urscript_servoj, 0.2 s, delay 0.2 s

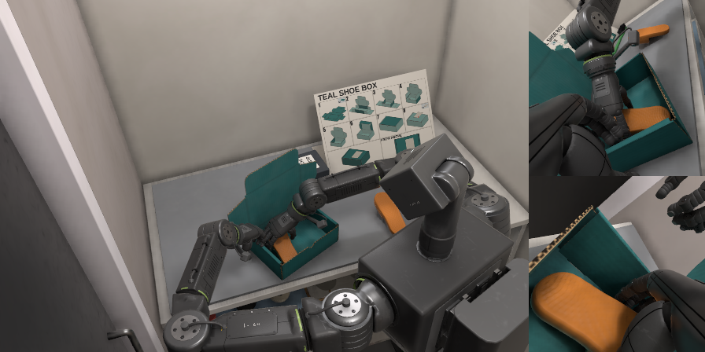R joints 73 22 -89 89 73 -43 -17, 528 60 51, 21 1 -98, 14 99 4, 70, tips 12 -2 104, 18 80 106, 3 81 106, -11 81 102, -23 82 89. L joints 86 64 -91 110 109 -49 -35, 480 177 148, 3 -9 -100, -31 95 -9, 39, tips 12 -13 104, 17 -66 105, 3 -65 105, -10 -66 102, -23 -68 92. Torso joints 728. Base. Camera -301 579 1203, 64 -38 -67, -57 -81 -9
servoj([1.2687, 0.3839, -1.5562, 1.5618, 1.2704, -0.7533, -0.2969]) # right
rq_move(32) # right
set_thumb([0.012, -0.002, 0.104]) # right
set_index([0.018, 0.080, 0.106]) # right
set_middle([0.003, 0.081, 0.106]) # right
set_ring([-0.011, 0.081, 0.102]) # right
set_little([-0.023, 0.082, 0.089]) # right
servoj([1.5006, 1.1211, -1.5839, 1.9178, 1.9081, -0.8627, -0.6144]) # left
rq_move(130) # left
set_thumb([0.012, -0.013, 0.104]) # left
set_index([0.017, -0.066, 0.105]) # left
set_middle([0.003, -0.065, 0.105]) # left
set_ring([-0.010, -0.066, 0.102]) # left
set_little([-0.023, -0.068, 0.092]) # left
set_torso([0.728])
set_base([0.000, 0.000, 0.0000])

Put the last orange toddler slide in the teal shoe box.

servoj([1.3140, 0.4019, -1.5283, 1.6064, 1.2987, -0.8038, -0.2768]) # right
set_thumb([0.013, -0.002, 0.104]) # right
set_index([0.018, 0.081, 0.106]) # right
set_middle([0.004, 0.081, 0.106]) # right
rq_move(131) # left
set_thumb([0.012, -0.014, 0.104]) # left
set_index([0.017, -0.065, 0.105]) # left
set_ring([-0.010, -0.066, 0.101]) # left
set_little([-0.023, -0.067, 0.092]) # left
set_base([0.000, 0.000, -0.0002])
